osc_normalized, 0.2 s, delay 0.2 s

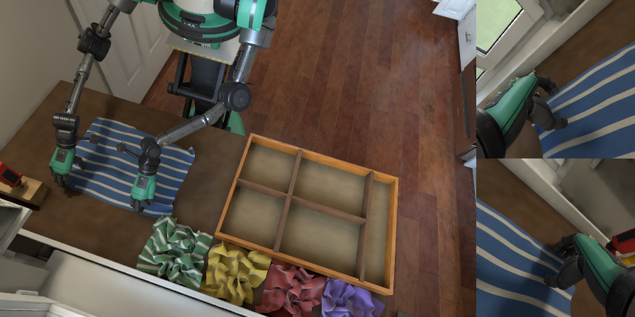R 635 -260 765, 1 0 -100, 100 0 1, 58, tips 15 10 124, 21 83 125, 4 83 125, -12 80 122, -27 82 110. L 633 4 764, 0 0 -100, -100 0 0, 62, tips 15 -8 125, 24 -85 125, 6 -84 125, -10 -41 65, -21 -39 59. Base. Camera 901 366 1764, -47 -8 -88, -30 95 7

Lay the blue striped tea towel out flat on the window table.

[-0.151, -0.095, 0.005, 0.000, 0.000, 0.000, -0.46, 0.000, 0.000, 0.000, 0.000, 0.000, 0.000, 0.000, 0.000, 0.000, 0.000, 0.000, 0.000, 0.000, 0.006, 0.001, -0.144, 0.099, 0.004, 0.000, 0.000, 0.000, -0.46, 0.000, 0.000, 0.000, 0.000, 0.000, 0.000, 0.000, 0.000, 0.000, 0.000, 0.000, 0.000, 0.000, 0.000, 0.000, 0.000, 0.000, 0.000]
